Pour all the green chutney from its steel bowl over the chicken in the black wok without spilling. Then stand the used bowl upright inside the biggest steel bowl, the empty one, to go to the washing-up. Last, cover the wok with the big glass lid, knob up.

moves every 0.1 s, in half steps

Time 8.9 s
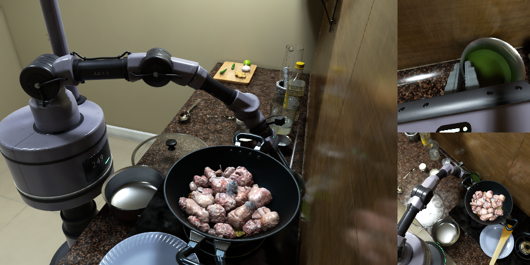C533 R575676453555573460463479409009e466591477

R503416542
R503406542
R504400540
R504396536
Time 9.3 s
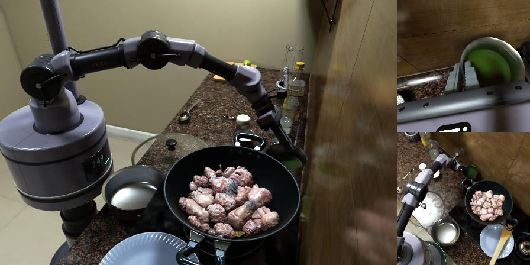C533 R576656462555573460463479410009e463579482

R504392531
R503390524
R503390515
R501390507
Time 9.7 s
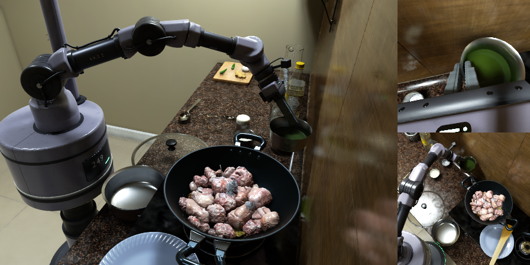C533 R576632466555573460463479410009e460569484

R496390500
R481400484501500498500
R465412462505500496500
R447436442508500497500
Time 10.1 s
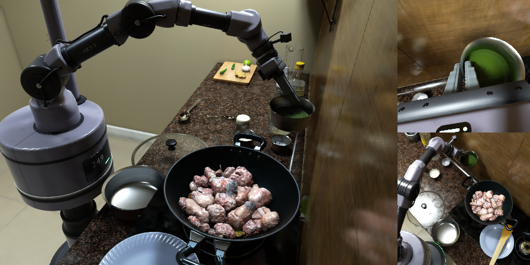C533 R571613461558573463463483409009e454556481

R432460427510500498500
R426478424511500496500
R422488424511502496500
R420494423510502498500
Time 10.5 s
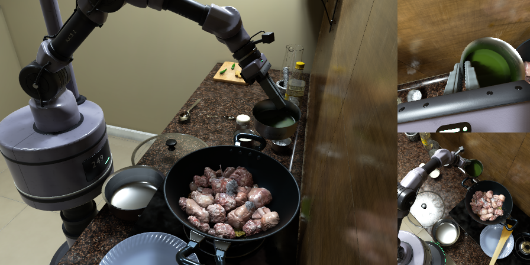C533 R556609445561573470463493407009e439536472

R423496423510500498500
R424496423510500498500
R427496427509500500500
R438496437509502500500
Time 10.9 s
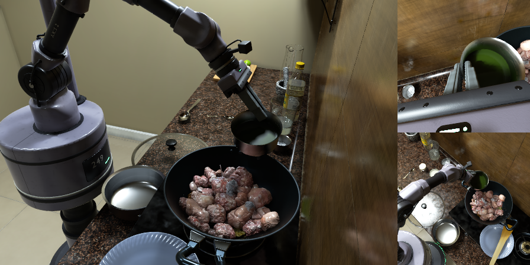C533 R540608428563574476463501407009e426527464

R451498446507502499500
R464500461503500499500
R477500475503500499500
R490498488500500500500
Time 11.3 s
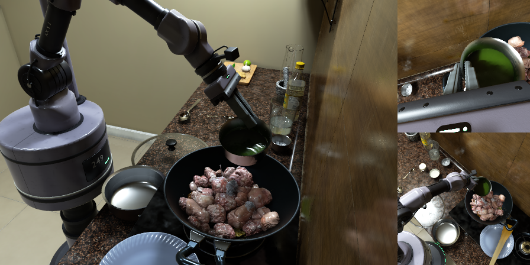C533 R533608421563574479463506407009e421524460

hold
hold
hold
R498498499
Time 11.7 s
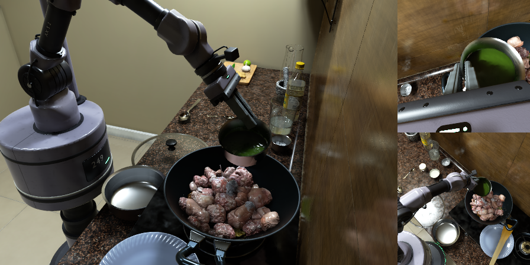C533 R533608421563574479463505407009e421524460

hold
hold
hold
hold
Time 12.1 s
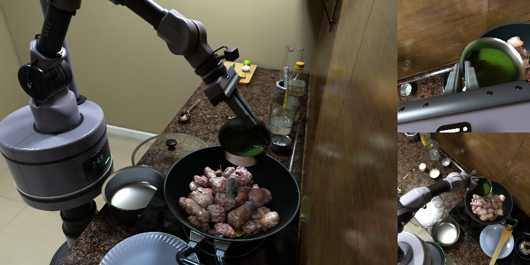C533 R533608421563574479463505407009e421524460

hold
hold
hold
hold
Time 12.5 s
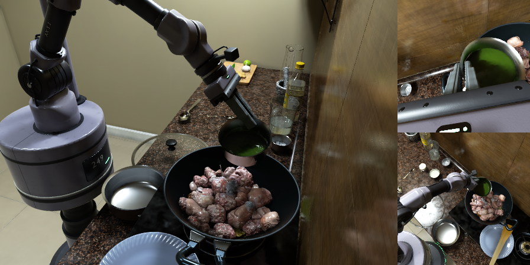C533 R533608421563574479463505407009e421524460

hold
hold
hold
hold
